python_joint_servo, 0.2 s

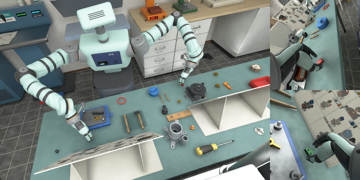R joints 105 60 -91 97 -112 48 -162, 611 -109 31, 0 0 -100, 81 58 0, 39, tips 13 14 104, 17 65 105, 4 65 105. L joints 93 141 -107 119 154 -54 -56, 307 485 28, -1 0 -100, -76 65 0, 17, tips 13 -19 104, 13 -60 105, 5 -36 62. Torso joints 154. Base. Camera 973 164 738, -67 0 -74, 9 99 -8
right.servo_j([1.825, 1.054, -1.597, 1.687, -1.947, 0.842, -2.820])
right.gripper.move(0.039)
right.move_thumb(0.013, 0.014, 0.104)
right.move_index(0.017, 0.065, 0.105)
right.move_middle(0.004, 0.065, 0.105)
left.servo_j([1.625, 2.459, -1.871, 2.070, 2.680, -0.943, -0.985])
left.gripper.move(0.017)
left.move_thumb(0.013, -0.019, 0.104)
left.move_index(0.013, -0.060, 0.105)
left.move_middle(0.005, -0.036, 0.062)
torso.move(0.154)
base.move(0.000, 0.000, 0.000)

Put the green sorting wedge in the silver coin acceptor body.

right.servo_j([1.809, 1.048, -1.600, 1.686, -1.963, 0.828, -2.806])
right.move_thumb(0.013, 0.013, 0.104)
right.move_index(0.018, 0.065, 0.105)
left.servo_j([1.630, 2.450, -1.894, 2.065, 2.676, -0.926, -1.003])
left.move_middle(0.005, -0.036, 0.063)
